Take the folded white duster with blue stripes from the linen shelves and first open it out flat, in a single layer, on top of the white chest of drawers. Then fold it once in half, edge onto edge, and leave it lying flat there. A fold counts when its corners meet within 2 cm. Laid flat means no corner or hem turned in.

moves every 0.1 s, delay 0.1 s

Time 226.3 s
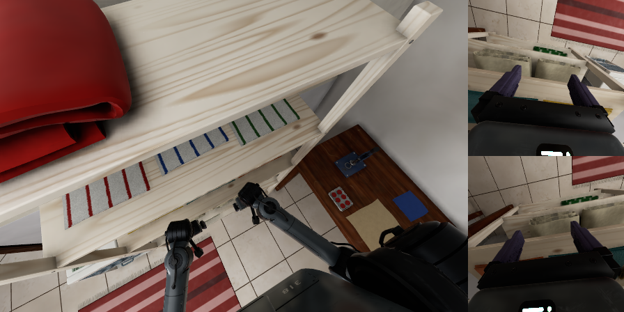C567 R515709281500600500412500453094e587647226 L457709250500600500412500453094e462647159 E472567

hold
B496498501
B484494503
B470489505
B458485507
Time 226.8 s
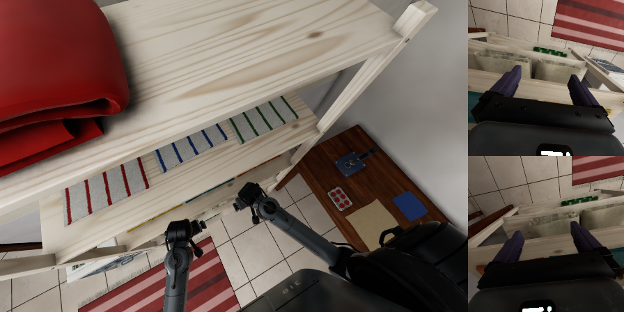C567 R515709281500600500412500453094e587647226 L456709250500600500412500453094e462647159 E472567

B451482508
B449481508
B454483507
B463487506
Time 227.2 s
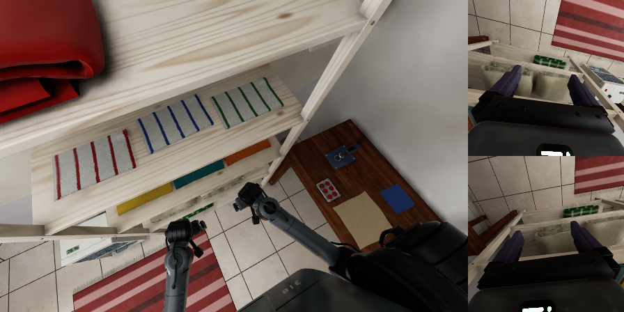C567 R516709280500600500412500453094e587647226 L457709249500600500412500453094e462647159 E472567

B477492504
B491497502
hold
hold
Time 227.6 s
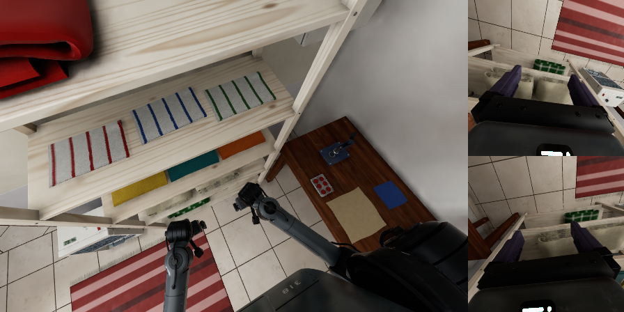C567 R515709281500600500412500453094e587647226 L457709250500600500412500453094e462647159 E472567

hold
hold
hold
hold
R500497500 L500497500
